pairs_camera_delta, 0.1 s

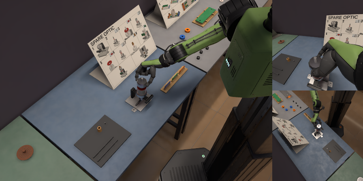R 29 -45 1265, -35 88 33, -81 -46 36, 30, tips 15 15 124, 15 75 126, 6 45 63, -10 42 56. Base. Camera 1157, 0 -61 -79

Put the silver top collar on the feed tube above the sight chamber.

position x=-2 y=+6 z=+9 rotation rx=+0.0 ry=+0.4 rz=+0.4 grip=-15 thumb thumb_x=+1 thumb_y=+19 thumb_z=-3 index index_x=+2 index_y=-18 index_z=-3 middle middle_x=+0 middle_y=+0 middle_z=+0 ring ring_x=+0 ring_y=+0 ring_z=+0 | base forward=+0 left=+0 turn_left=+0.0
